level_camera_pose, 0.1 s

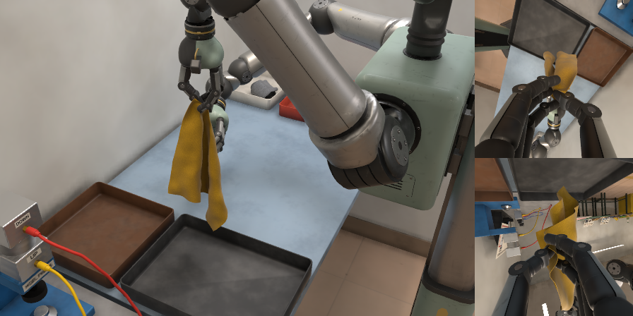R -84 692 1040, -14 30 -94, 99 -4 -16, 0, tips 0 -7 146, 23 -5 144, 0 9 149, -23 0 145. L -74 497 944, 0 100 0, -99 0 13, 0, tips 0 8 144, 23 1 145, 0 -9 148, -23 4 144. Base. Camera 933, 0 56 83, 100 0 0
R479673510486530406599496484000t500500500i500500500m500500500r500500500 L482624486500600500401500513000t500500500i500500500m500500500r500500500 B500500500

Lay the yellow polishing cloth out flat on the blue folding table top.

R483672514486538408598494483000t500514493m500486494r500498499 L484625487500600500401500510000t500491496i500501500m500510496
